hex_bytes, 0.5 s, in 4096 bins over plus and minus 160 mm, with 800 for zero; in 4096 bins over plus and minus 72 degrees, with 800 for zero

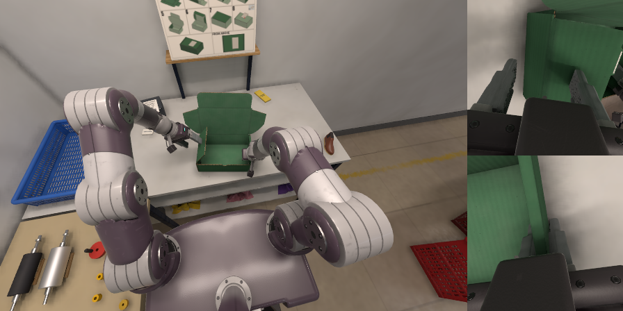R 82 723 456, -3 90 44, 100 2 2, 13. L -189 628 473, 45 87 19, 89 -45 -5, 69. Base. Head -11 57. Camera 749, 0 84 54, 100 0 0

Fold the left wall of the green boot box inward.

8008057FE800800800F59770846A569B17E77EF53E800800800800800
